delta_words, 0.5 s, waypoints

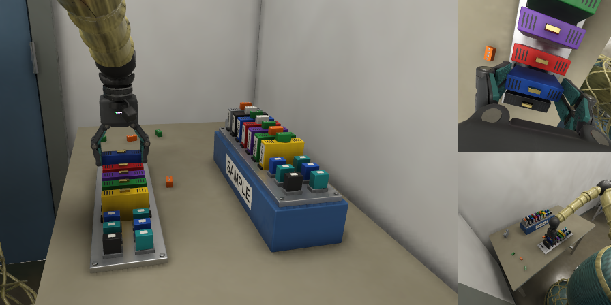R -238 359 852, 0 100 0, -96 0 -27, 89. Base. Camera 435, 2 37 93, 100 -5 0

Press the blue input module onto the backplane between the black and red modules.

R right 1 down 7 close 10 B500500500
